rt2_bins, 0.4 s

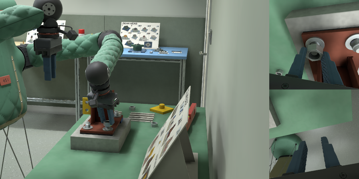R 659 -519 336, 0 0 -100, 14 -99 0, 28. L 749 -250 111, 6 30 -95, -98 22 0, 29. Camera 1267 -1611 602, -28 93 -24, 96 29 2

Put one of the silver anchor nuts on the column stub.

0 128 128 128 128 128 128 190 127 129 128 128 128 68 255
